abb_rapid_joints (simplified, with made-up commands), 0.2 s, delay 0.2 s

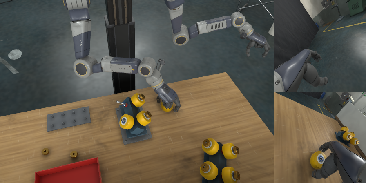R joints 2 28 -60 85 15 -63 16, 428 117 23, 0 0 -100, 71 70 0, 76, tips 15 1 125, 24 92 126, 6 92 125, -10 40 66, -21 39 60. L joints 92 23 -18 85 23 -58 -15, 266 698 80, 19 16 -97, -49 -84 -23, 62, tips 15 -8 124, 24 -85 125, 6 -85 125, -10 -40 67, -21 -39 59. Torso joints 664. Base. Camera 1009 -188 870, -63 16 -76, 26 97 0
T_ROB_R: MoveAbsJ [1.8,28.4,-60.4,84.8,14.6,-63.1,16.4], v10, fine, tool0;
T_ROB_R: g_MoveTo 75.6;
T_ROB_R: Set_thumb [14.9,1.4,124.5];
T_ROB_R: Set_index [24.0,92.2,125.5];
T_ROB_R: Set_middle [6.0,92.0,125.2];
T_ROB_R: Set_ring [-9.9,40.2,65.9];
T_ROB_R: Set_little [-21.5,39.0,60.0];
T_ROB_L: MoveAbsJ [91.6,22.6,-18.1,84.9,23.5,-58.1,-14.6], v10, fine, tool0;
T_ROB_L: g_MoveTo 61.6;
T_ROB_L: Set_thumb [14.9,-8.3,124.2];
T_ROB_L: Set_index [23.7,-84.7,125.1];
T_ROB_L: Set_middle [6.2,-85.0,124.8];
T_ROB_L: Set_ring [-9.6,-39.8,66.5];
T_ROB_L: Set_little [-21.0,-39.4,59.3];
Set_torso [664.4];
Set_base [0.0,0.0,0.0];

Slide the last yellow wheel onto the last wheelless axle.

T_ROB_R: g_MoveTo 59.4;
T_ROB_R: Set_thumb [14.9,8.1,124.5];
T_ROB_R: Set_index [24.0,87.9,125.5];
T_ROB_R: Set_middle [6.0,86.9,125.2];
T_ROB_R: Set_ring [-9.9,40.2,64.9];
T_ROB_R: Set_little [-21.5,39.0,58.0];
T_ROB_L: g_MoveTo 62.0;
T_ROB_L: Set_thumb [14.9,-8.8,124.2];
T_ROB_L: Set_index [23.7,-84.1,125.1];
T_ROB_L: Set_middle [6.1,-85.2,124.8];
T_ROB_L: Set_ring [-9.7,-40.3,66.1];
T_ROB_L: Set_little [-20.9,-39.3,59.3];
